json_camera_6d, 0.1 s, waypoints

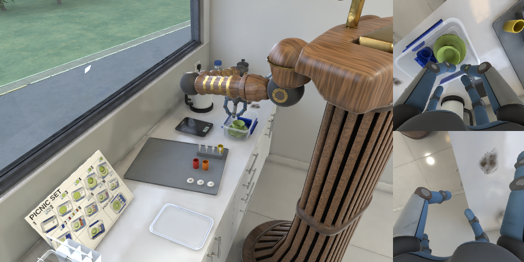R 597 -321 2062, 1 83 56, -7 -56 83, 53, tips 0 -37 179, 146 0 158, 0 36 179, -146 0 157. L 234 -107 1781, -4 79 62, -18 60 -78, 78, tips 0 20 179, 22 0 179, 0 -77 179, -22 0 179. Base. Camera 1102, -2 -82 -57
{"right": {"position": [0.597, -0.321, 2.062], "rotation": [-0.998, 0.045, -0.051, -0.068, -0.557, 0.828], "gripper": 0.053, "thumb": [0.000, -0.037, 0.179], "index": [0.146, 0.000, 0.158], "middle": [0.000, 0.036, 0.179], "ring": [-0.146, 0.000, 0.157]}, "left": {"position": [0.234, -0.107, 1.781], "rotation": [0.983, 0.140, -0.122, -0.182, 0.600, -0.779], "gripper": 0.078, "thumb": [0.000, 0.020, 0.179], "index": [0.022, 0.000, 0.179], "middle": [0.000, -0.077, 0.179], "ring": [-0.022, 0.000, 0.179]}, "base": [0.000, 0.000, 0.000]}

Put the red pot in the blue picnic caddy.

{"right": {"position": [0.598, -0.321, 2.064], "rotation": [-0.998, 0.046, -0.051, -0.068, -0.557, 0.828], "gripper": 0.053, "thumb": [0.000, -0.037, 0.179], "index": [0.146, 0.000, 0.158], "middle": [0.000, 0.036, 0.179], "ring": [-0.146, 0.000, 0.157]}, "left": {"position": [0.173, -0.060, 1.717], "rotation": [0.994, 0.086, 0.067, 0.002, 0.597, -0.802], "gripper": 0.078, "thumb": [0.000, 0.020, 0.179], "index": [0.022, 0.000, 0.180], "middle": [0.000, -0.077, 0.179], "ring": [-0.022, 0.000, 0.179]}, "base": [0.000, 0.000, 0.000]}
